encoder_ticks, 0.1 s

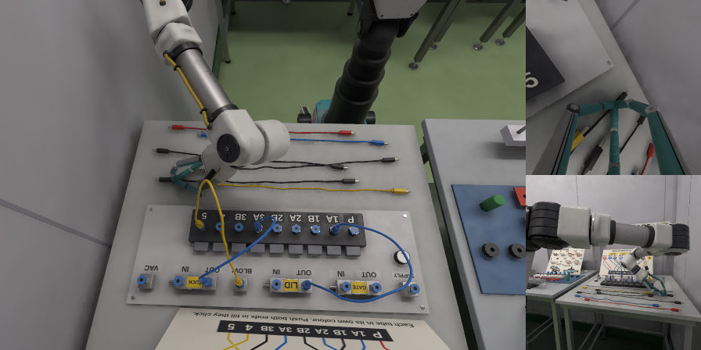R joints 77 71 -88 100 -138 106 3, 461 -591 12, -6 -74 -67, -89 -27 38, 0, tips 0 -3 200, 3 5 200, -5 6 200. Torso joints 305. Base. Camera 762 -381 654, -43 0 -90, 3 100 -1
2929,2854,1052,3185,478,3252,2079,0,0,-3,200,3,5,200,-5,6,200,305,0,0,2048

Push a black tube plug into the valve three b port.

2939,2860,1057,3195,483,3265,2072,31,0,19,190,-22,-12,186,20,-11,186,305,0,0,2048
